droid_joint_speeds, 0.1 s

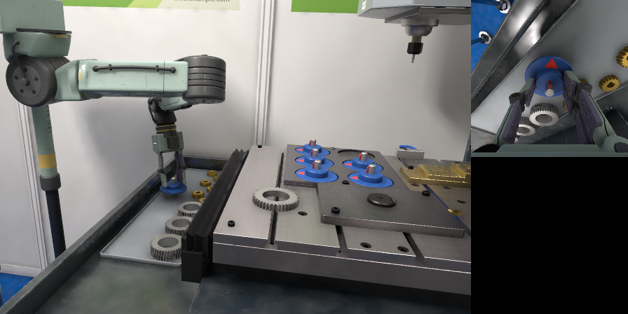R joints 1 94 -106 131 -99 89 -5, 430 274 702, 17 -17 -97, 70 71 0, 45. Torso joints 604. Base. Camera 774 -747 1111, -14 95 -29, 99 16 4

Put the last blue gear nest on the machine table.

[0.32, 0.24, 0.49, -0.09, 0.38, 0.20, -0.69, 0.72, -0.003, 0.000, 0.000, 0.00]
